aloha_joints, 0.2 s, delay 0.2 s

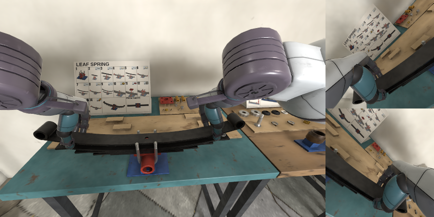R joints 132 56 -76 140 67 -105 72, 577 -189 135, 0 -24 -97, 100 1 0, 39, tips 21 25 153, 30 84 155, 6 84 154. L joints -12 118 64 141 71 -86 74, 572 238 136, 0 24 -97, -100 -1 -1, 39, tips 21 -26 153, 30 -85 155, 6 -85 155. Torso joints 281. Base. Head -4 31. Camera 268 -6 403, 85 -6 -52, -7 -100 0
[-0.216, 2.064, 1.124, 2.464, 1.246, -1.503, 1.289, 0.33, 0.021, -0.026, 0.153, 0.030, -0.085, 0.155, 0.006, -0.085, 0.155, 2.299, 0.979, -1.330, 2.443, 1.165, -1.833, 1.250, 0.33, 0.021, 0.025, 0.153, 0.030, 0.084, 0.155, 0.006, 0.084, 0.154, 0.281, 0.000, 0.000, 0.000, -0.070, 0.542]

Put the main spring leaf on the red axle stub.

[-0.219, 2.065, 1.120, 2.470, 1.238, -1.501, 1.296, 0.20, 0.023, -0.056, 0.145, 0.029, -0.065, 0.149, 0.006, -0.075, 0.151, 2.311, 0.980, -1.353, 2.448, 1.161, -1.821, 1.261, 0.20, 0.024, 0.055, 0.145, 0.029, 0.063, 0.148, 0.007, 0.074, 0.150, 0.279, 0.000, 0.000, 0.000, -0.069, 0.542]
